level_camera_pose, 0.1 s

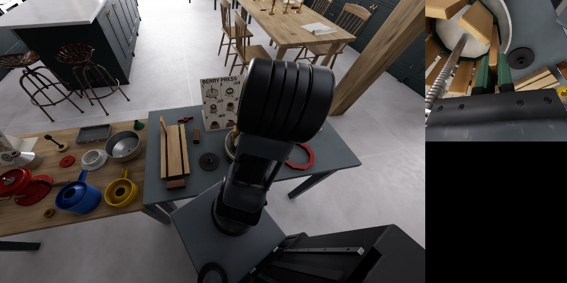R 151 562 399, 0 100 0, -41 0 -91, 9. Base. Camera 1522, 0 82 57, 100 0 0
R538641350500600500459500409009 B500500500

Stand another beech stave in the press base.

R538642350500600500460500409000
